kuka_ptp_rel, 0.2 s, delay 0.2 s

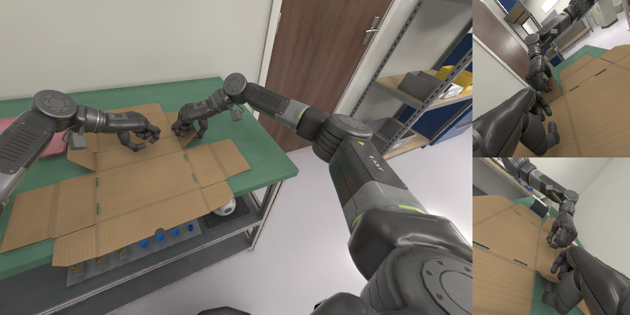R joints 85 45 -74 69 125 -59 -63, 622 -188 25, 10 29 -95, 29 91 31, 7, tips 17 30 106, 18 61 108, 7 43 73, -10 40 65, -21 39 59. L joints 85 5 -61 43 107 -67 -63, 635 -76 27, 1 -31 -95, -4 95 -31, 3, tips 17 -33 106, 18 -60 108, 6 -43 74, -10 -40 65, -21 -39 59. Torso joints 181. Base. Head -32 38. Camera 151 -47 443, 56 -41 -72, -52 -85 9

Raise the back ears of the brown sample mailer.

R: PTP_REL {A1 -0.27, A2 -0.13, A3 0.08, A4 -0.17, A5 -0.04, A6 0.08, A7 -0.22}
R: GRIP(0.0)
R: SET_thumb({thumb_x -0.1, thumb_y 1.5, thumb_z 0.0})
R: SET_index({index_x -0.1, index_y -1.0, index_z -0.4})
R: SET_middle({middle_x 0.1, middle_y 0.2, middle_z -1.7})
R: SET_ring({ring_x 0.0, ring_y 0.2, ring_z -1.4})
R: SET_little({little_x 0.4, little_y -0.1, little_z -1.5})
L: PTP_REL {A1 -0.21, A2 -0.11, A3 0.03, A4 -0.09, A5 -0.10, A6 0.12, A7 -0.15}
L: GRIP(0.4)
L: SET_thumb({thumb_x 0.5, thumb_y -3.1, thumb_z -1.4})
L: SET_index({index_x 0.5, index_y 5.3, index_z -1.4})
L: SET_middle({middle_x 0.0, middle_y 0.2, middle_z -2.3})
L: SET_ring({ring_x 0.0, ring_y 0.0, ring_z -1.0})
L: SET_little({little_x -0.1, little_y 0.0, little_z -0.9})
